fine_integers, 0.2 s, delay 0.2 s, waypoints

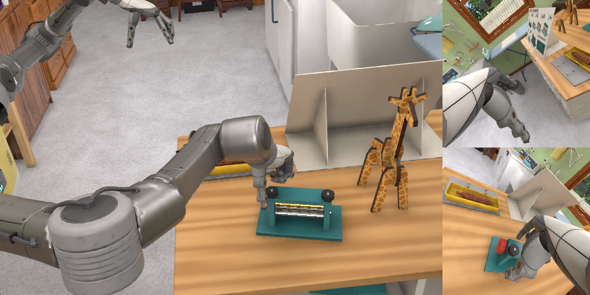R 703 -128 111, 3 0 -100, 65 76 2, 51, tips 11 5 134, 16 97 135, 7 47 80, -11 43 71. L 490 464 266, 0 0 -100, -100 0 0, 104, tips 9 10 133, 25 -112 135, 6 -113 135, -11 -113 131. Camera 510 -903 758, 10 83 -55, 98 -17 -8
70254,-12761,11119,10857,29180,139,5082,1113,502,13389,1619,9723,13543,687,4686,7984,-1071,4331,7099,49011,46382,26598,22194,-22191,-3,10370,877,989,13310,2490,-11247,13484,646,-11255,13531,-1139,-11329,13127

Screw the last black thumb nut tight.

70254,-12762,13119,10856,29181,139,6286,1008,-427,13389,1617,10668,13545,687,4772,7862,-1072,4361,7014,48983,46387,26609,22208,-22195,-3,10370,877,990,13310,2490,-11247,13484,646,-11255,13531,-1139,-11329,13127
